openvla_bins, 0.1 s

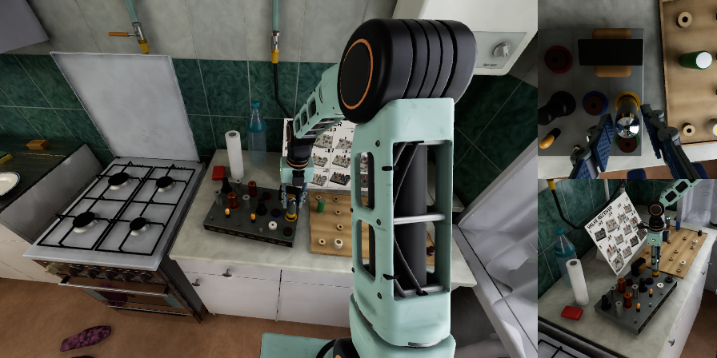R 83 80 759, 0 72 69, 100 -2 3, 40. Base. Camera 713, 0 -72 -69

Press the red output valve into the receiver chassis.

129 119 119 128 128 128 73 128 128 128
